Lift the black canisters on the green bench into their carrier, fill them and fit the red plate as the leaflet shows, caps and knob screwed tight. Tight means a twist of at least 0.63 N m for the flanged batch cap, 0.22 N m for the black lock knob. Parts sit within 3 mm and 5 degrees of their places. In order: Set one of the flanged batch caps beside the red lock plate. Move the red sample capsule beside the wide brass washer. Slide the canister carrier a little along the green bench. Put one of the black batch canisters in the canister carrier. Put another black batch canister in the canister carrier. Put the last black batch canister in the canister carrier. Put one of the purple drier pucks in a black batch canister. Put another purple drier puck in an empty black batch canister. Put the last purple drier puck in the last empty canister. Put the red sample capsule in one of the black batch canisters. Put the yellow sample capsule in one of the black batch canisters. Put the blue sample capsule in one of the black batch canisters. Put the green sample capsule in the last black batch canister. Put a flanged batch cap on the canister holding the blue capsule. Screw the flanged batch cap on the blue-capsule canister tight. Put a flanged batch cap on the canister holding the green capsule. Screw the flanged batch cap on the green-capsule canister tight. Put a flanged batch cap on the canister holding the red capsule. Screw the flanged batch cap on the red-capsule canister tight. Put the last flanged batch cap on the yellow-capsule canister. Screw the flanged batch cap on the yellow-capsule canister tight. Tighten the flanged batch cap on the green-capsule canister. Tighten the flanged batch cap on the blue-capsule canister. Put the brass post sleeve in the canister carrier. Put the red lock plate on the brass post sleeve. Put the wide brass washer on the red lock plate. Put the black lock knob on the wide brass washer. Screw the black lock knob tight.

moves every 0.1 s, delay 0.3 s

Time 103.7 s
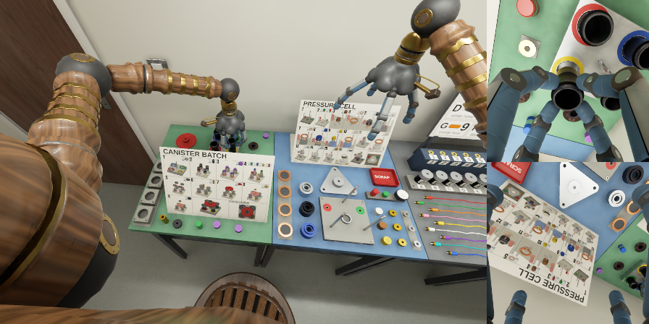C555 R605620385500600500405500531195t500390679i609500679m500609679r391500679e641590295 L485689413499600501412499547037t500528679i529500679m500471678r472500678e403575364

L499521499
L500517499e508512501
L500509499e506507501
Le504503501
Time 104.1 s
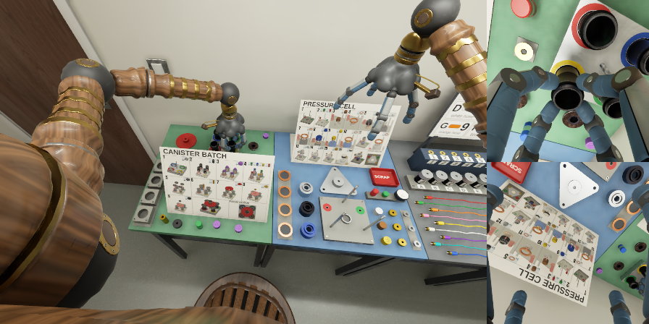C555 R605620385500600500405500531195t500390679i609500679m500609679r391500679e641590295 L485696413499600500412499547037t500528679i529500679m500471678r472500678e404580364

hold
hold
L500500499t500485492i477501488m500521489r522501488
Lt500495498i492500497m500507497r508500497
